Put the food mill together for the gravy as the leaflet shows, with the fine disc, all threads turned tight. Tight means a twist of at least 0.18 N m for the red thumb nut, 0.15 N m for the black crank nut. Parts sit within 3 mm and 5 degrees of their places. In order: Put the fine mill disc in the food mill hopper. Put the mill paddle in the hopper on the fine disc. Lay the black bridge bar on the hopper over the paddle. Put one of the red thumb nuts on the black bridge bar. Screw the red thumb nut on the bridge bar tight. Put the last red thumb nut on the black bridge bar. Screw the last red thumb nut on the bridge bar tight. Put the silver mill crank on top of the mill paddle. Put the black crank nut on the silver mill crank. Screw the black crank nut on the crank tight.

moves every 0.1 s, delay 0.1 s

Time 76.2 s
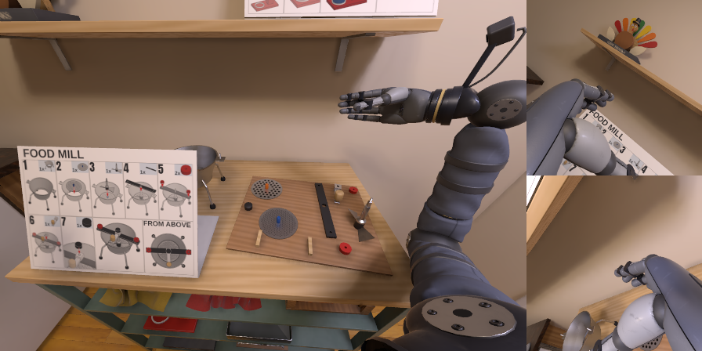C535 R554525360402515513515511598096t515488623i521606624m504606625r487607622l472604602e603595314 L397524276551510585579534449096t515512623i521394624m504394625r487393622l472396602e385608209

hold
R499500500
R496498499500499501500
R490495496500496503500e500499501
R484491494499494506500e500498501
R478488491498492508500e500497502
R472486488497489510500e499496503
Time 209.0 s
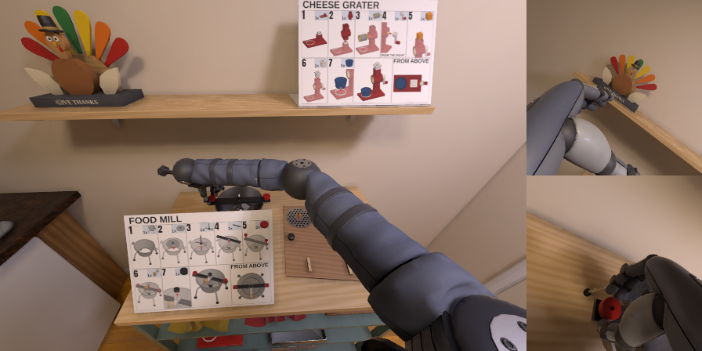C535 R453618382500600500513500599033t515523624i524571625m506571625r490540563l478540557e526562337 L397524276551510585579534449096t515512623i521394624m504394625r487393622l472396602e385608210

R499500499500448500500r500500502l500500501
R499499499500450501500l500500501
R500500500500454501500e528501503
R501500501500457501500r500500501l501499501
R500499501500460501500
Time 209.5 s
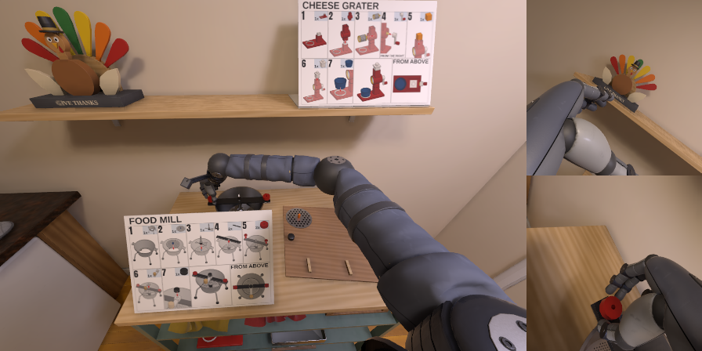C535 R453618382501600500435500576033t515523624i524571625m506571625r490540565l478540559e547562342 L397525276551510585579534449096t515512623i521394624m504394625r487393622l472396602e385608210

R499500501499462501500
R500499501500462500500
R500500500500461500500
R500500500500463501500t500504500i500496500m500495500
R500500499500477501500t500505500i500495500
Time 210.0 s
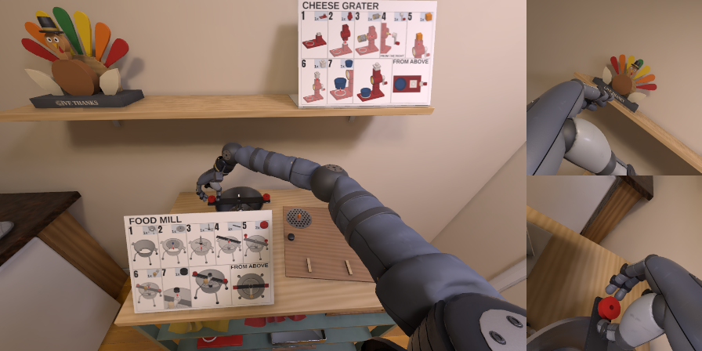C535 R453618382500600499400500507033t515523624i524571625m506571625r490540566l479539560e545568341 L397525276551510585579534449096t515512623i521394624m504394625r487393622l472396602e385609210

Ri500495500m500495500
Rt500499500i500495500m500494500
Ri500495500m500495500
Ri500495500m500499500
Ri500495500m500500499
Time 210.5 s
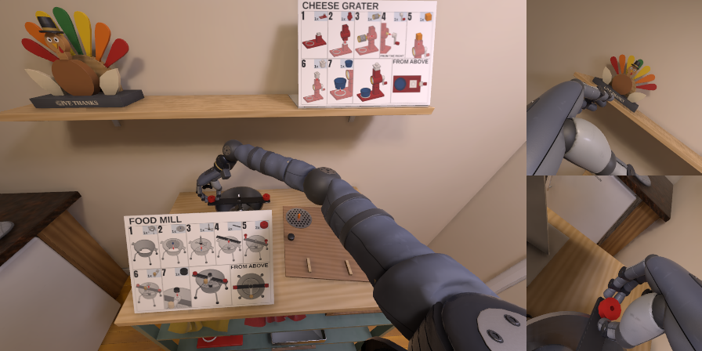C535 R453618382499600500400499494025t515525624i524564625m507565626r490540566l479539560e541570340 L397525276551510585579534449096t515512623i521394624m504394625r487393622l472396602e385609210

R501500501500499500500t500502500i500499500m500497499
R501500501t500507499i499498499m500495498r500501499l500500499
Rt500508498i499497498m500494498r500500497l500500497
R501500500500503500500t500508498i499495498m499494498l501500497
R501500501500516500500t500508498m499494498r500500497e514494504
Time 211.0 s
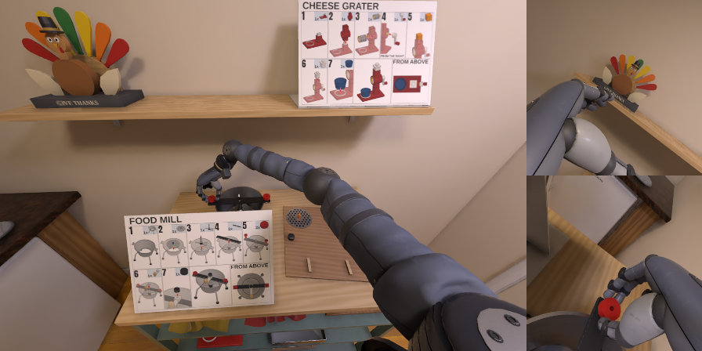C535 R453618382500600500400500493022t515526624i524562625m507564626r490540564l479539558e540570340 L397525276551510585579534449096t515512623i521394624m504394625r487393622l472396602e385609210

R501500501500531499500r500500497l501501497
R501500500500538500500t501509498m500494498
R501500500500538500500t501510498i499495499m500493498r500500497
R501500500500537500500t501511498r500500497l500500498e504495501
R501500500500539500500t501512498i499494499m500492497l500500498
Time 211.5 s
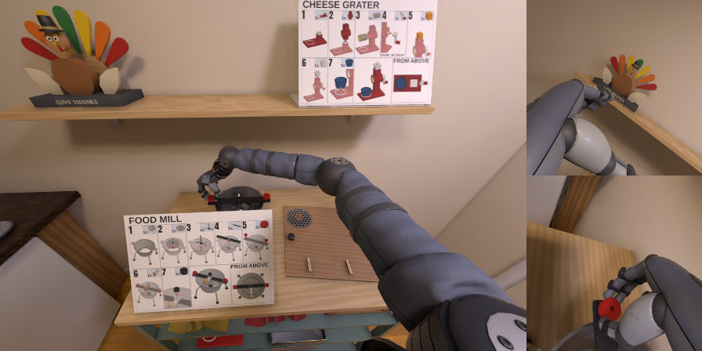C535 R453617382500600500413500549022t515526624i524562625m506564626r491540560l479540554e548564342 L397524276551510585579534449096t515512623i521394624m504394625r487393622l472396602e385608209

R501500500500543500500i499494498r499501497
R501501500500547499500t501511497m499491496l500501498
R501501500500551499500
R501501500500553499500
R501500499500554499500m500492497r500502499l500501499
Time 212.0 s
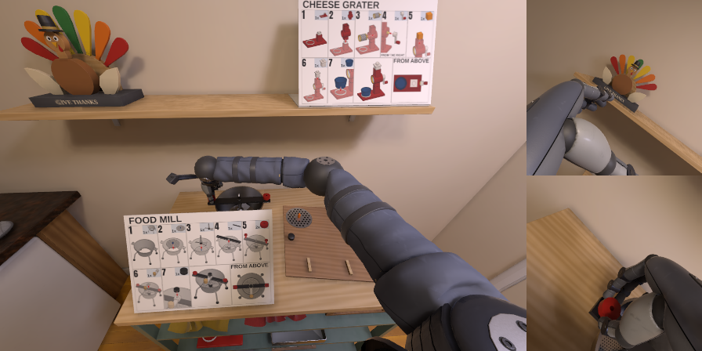C535 R453617382500600500470500595021t515527624i524562625m506564625r490541557l479541552e540563341 L397524276551510585579534449096t515512623i521394624m504394625r487393622l472396602e385608210

R501500499500554499500
R501500499500549500500
R500500499500544500500
R500500498500535499500t500507499i499497500m500496499
R500500498500519499500t500501500i500499500m500499500
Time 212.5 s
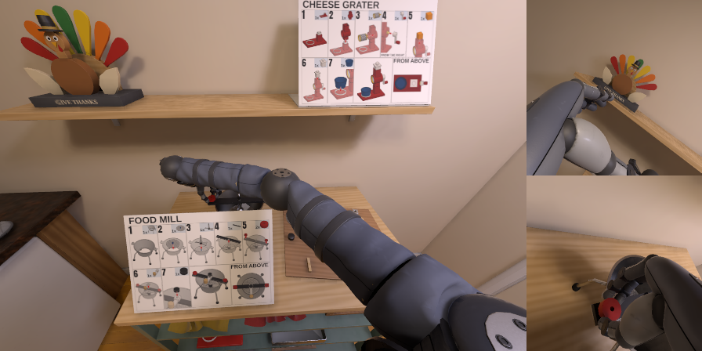C535 R453617382500600500564500577021t515526624i524562625m506563625r490542556l478542551e514565331 L397524276551510585579534449096t515512623i521394624m504394625r487393622l472396602e385608209

R500500498500506500500t500499500i500501500m500501500
Rt500497500i500502500m500502500
Rt500496499i500503499m500503499
Rt500495500i500507499m500506499r500499502l500499501
Rt500498500i499508499r500497503l501497503
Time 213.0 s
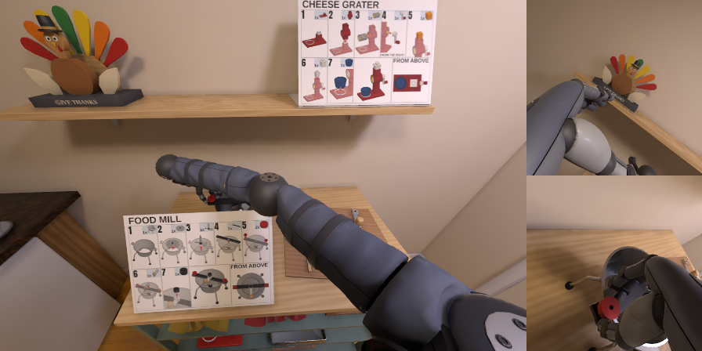C535 R453617382500600500572500569028t515523624i525565625m507567625r490542556l478541551e507565327 L397524276551510585579534449096t515512623i521394624m504394625r487393622l472396602e385608209

R500500500500500500500i499506500r500498506l500498505
Rt500501500i499502500r500499504
Rr500500503l500500503
R500500501500492500500i500499500r500500502l500501503e510496507
R499500501500477500500r500500502
